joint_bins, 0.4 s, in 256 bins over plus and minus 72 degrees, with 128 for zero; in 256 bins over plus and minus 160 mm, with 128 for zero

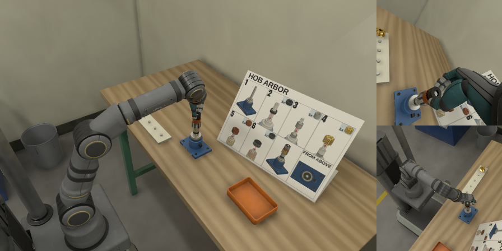R joints 7 15 -1 63 26 74 -45, 535 18 168, 0 0 -100, 81 59 0, 24, tips 13 21 104, 20 57 105, 6 58 105. Torso joints 349. Base. Camera 60 -607 781, 44 62 -65, 82 -57 1

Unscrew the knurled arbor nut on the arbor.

129 129 128 126 129 130 125 29 128 128 128 128 128 128 128 128 128 128 128 128 128
